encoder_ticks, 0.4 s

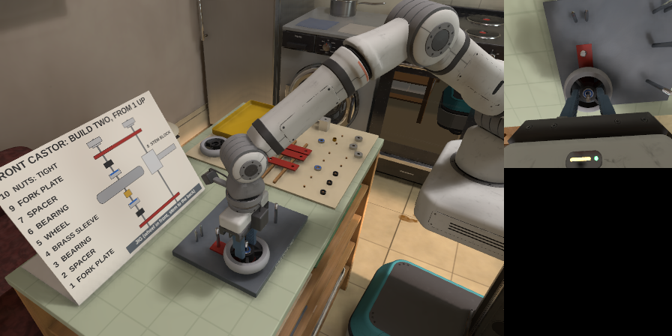R joints -58 52 73 0 55 52, 414 560 865, 0 0 -100, 9 -100 0, 34. Torso joints 480. Camera 87 975 1453, 48 -65 -59, -81 -59 -1
1392,2636,2880,2047,2677,2645,34,480

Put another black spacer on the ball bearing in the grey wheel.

1396,2593,2896,2048,2705,2646,34,480
